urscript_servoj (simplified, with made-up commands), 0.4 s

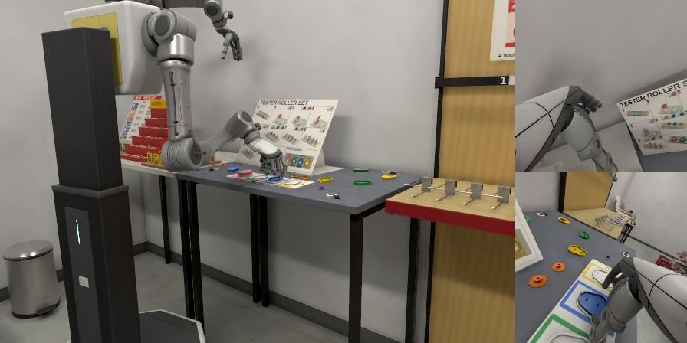R joints -14 9 -10 116 -33 -100 105, 378 -414 884, 22 -4 -97, -16 -99 0, 33, tips 14 16 124, 16 84 126, 7 47 80, -11 43 71. L joints 114 37 -89 78 -95 72 -112, 674 -41 1348, 0 0 -100, -100 0 0, 104, tips 9 10 133, 25 -112 135, 7 -113 135, -11 -113 131. Torso joints 893. Base. Camera -953 -1141 1196, 84 51 -19, 51 -86 -3
right: servoj([-0.2410, 0.1545, -0.1697, 2.0244, -0.5770, -1.7375, 1.8347])
right: rq_move(174)
right: set_thumb([0.014, 0.016, 0.124])
right: set_index([0.016, 0.084, 0.126])
right: set_middle([0.007, 0.047, 0.080])
right: set_ring([-0.011, 0.043, 0.071])
left: servoj([1.9972, 0.6409, -1.5592, 1.3566, -1.6521, 1.2537, -1.9585])
left: rq_move(0)
left: set_thumb([0.009, 0.010, 0.133])
left: set_index([0.025, -0.112, 0.135])
left: set_middle([0.007, -0.113, 0.135])
left: set_ring([-0.011, -0.113, 0.131])
set_torso([0.893])
set_base([0.000, 0.000, 0.0000])

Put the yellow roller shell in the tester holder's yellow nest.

right: servoj([-0.2546, 0.1500, -0.1693, 2.0828, -0.5875, -1.7738, 1.8041])
right: set_ring([-0.011, 0.044, 0.071])
set_base([0.000, 0.000, 0.0001])
